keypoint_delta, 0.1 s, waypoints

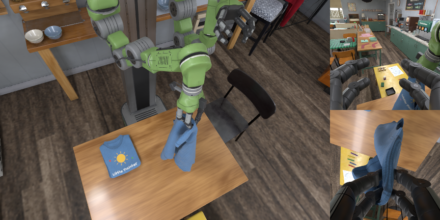R 129 606 307, 11 97 -23, 69 9 72, 0, tips 17 -5 148, 18 9 148, -18 7 148, -18 -7 148. L 265 403 525, 15 22 -96, -99 0 -15, 50, tips 19 33 147, 18 -33 147, -18 -33 147, -18 33 146. Base. Camera 1205, 6 86 50, 100 -6 0

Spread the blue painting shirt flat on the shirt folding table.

R500499500498501502502500498t501530481i500457470m500459471r500540472 L500500500495500499504501500t500500500i500500500m500500500r500500500 B500500500
